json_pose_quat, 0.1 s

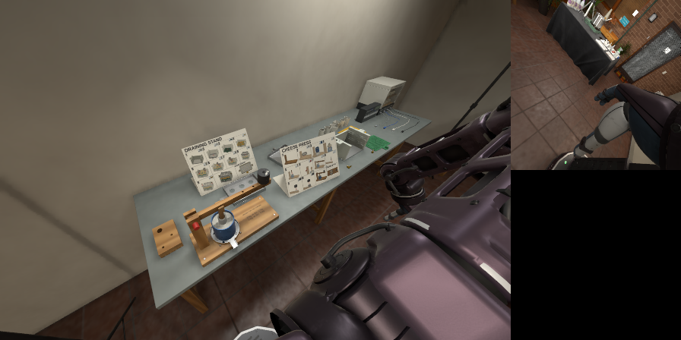R 49 -546 364, 0 0 -100, -98 -18 0, 81, tips 13 -7 104, 20 86 105, 5 86 105, -8 34 55, -18 33 50. Base. Head -38 42. Camera 117 -56 813, 58 -46 -67, -62 -79 0
{"arm": {"position": [0.049, -0.546, 0.364], "rotation": [0.001, 0.767, -0.641, -0.001], "gripper": 0.081, "thumb": [0.013, -0.007, 0.104], "index": [0.020, 0.086, 0.105], "middle": [0.005, 0.086, 0.105], "ring": [-0.008, 0.034, 0.055], "little": [-0.018, 0.033, 0.050]}, "base": [0.000, 0.000, 0.000], "head": [-0.664, 0.734]}

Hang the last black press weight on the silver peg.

{"arm": {"position": [0.047, -0.546, 0.365], "rotation": [0.001, 0.768, -0.641, 0.000], "thumb": [0.013, -0.008, 0.104], "index": [0.020, 0.087, 0.105], "ring": [-0.008, 0.033, 0.055], "little": [-0.017, 0.033, 0.050]}, "head": [-0.663, 0.734]}
